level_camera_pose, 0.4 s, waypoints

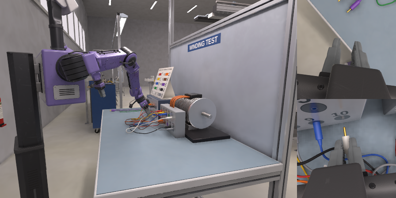R 8 293 1210, 49 87 12, 25 0 -97, 11. L -421 184 1520, 20 94 28, 81 0 -58, 22. Base. Camera 351, 0 14 99, 100 1 0
R502573553549587512525500403011 L395546630520594528581500442022 B500500500

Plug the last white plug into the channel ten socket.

R506573554548587513525500403000
